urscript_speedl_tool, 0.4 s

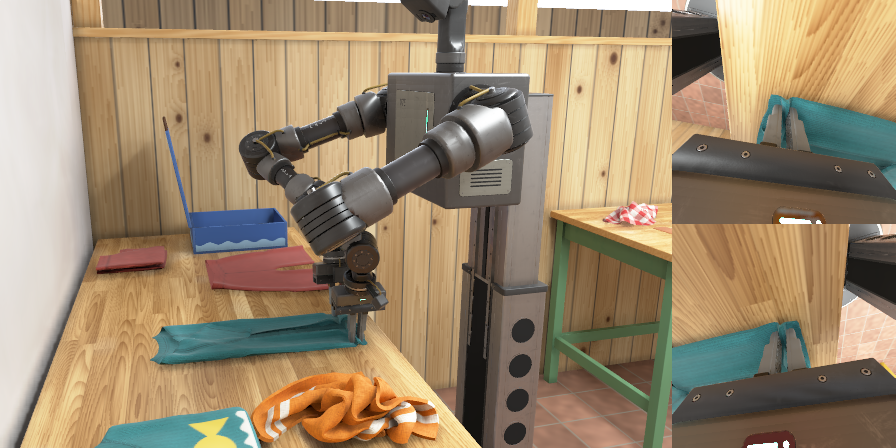R 7 572 1435, 5 98 -17, 97 0 26, 9. L 45 572 1287, -4 98 17, -96 0 -27, 8. Base. Camera 590, 0 24 97, 100 0 0

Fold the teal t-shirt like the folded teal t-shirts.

speedl(in_tool([-0.008, -0.022, -0.053, 0.05, 0.00, -0.01]), a=5) # right
rq_move(236) # right
speedl(in_tool([-0.008, 0.020, -0.053, -0.04, 0.00, 0.01]), a=5) # left
rq_move(248) # left
set_base([0.000, 0.000, 0.000])
